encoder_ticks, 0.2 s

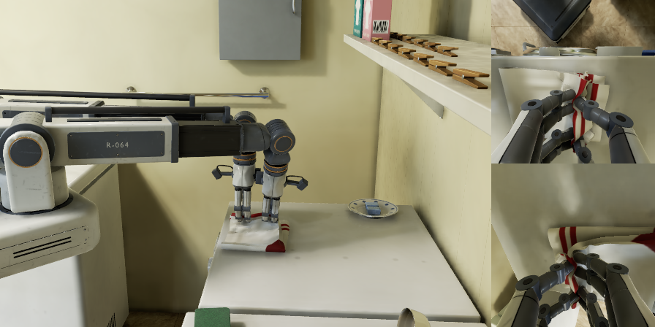R joints 23 87 125 19 -85 114, 592 -315 50, 17 29 -94, -72 -62 -31, 0, tips 0 -7 143, 12 8 145, -12 8 145. L joints -42 88 240 0 -89 -97, 543 -267 45, -1 1 -100, 74 67 0, 0, tips 0 10 143, 12 -4 145, -12 -4 145. Torso joints 653. Camera -296 -1256 575, 62 73 -28, 76 -65 -1
2311,3035,125,2267,1086,3340,0,0,-7,143,12,8,145,-12,8,145,1575,3051,240,2048,1040,950,0,0,10,143,12,-4,145,-12,-4,145,653

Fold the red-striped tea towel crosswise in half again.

2330,3022,125,2312,1094,3314,0,0,-5,142,12,6,144,-12,7,145,1559,3043,239,2005,1050,962,1,0,8,142,12,-2,144,-12,-3,144,652
